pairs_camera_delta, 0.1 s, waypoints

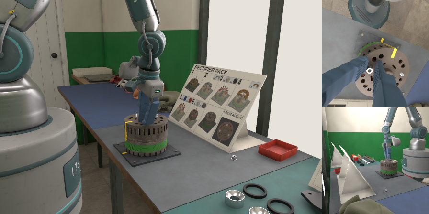R -55 38 836, -12 89 45, -51 -45 74, 17. Camera 399, 0 -96 -27

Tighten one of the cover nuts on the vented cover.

position x=+0 y=+1 z=-4 rotation rx=+0.5 ry=-8.7 rz=-2.4
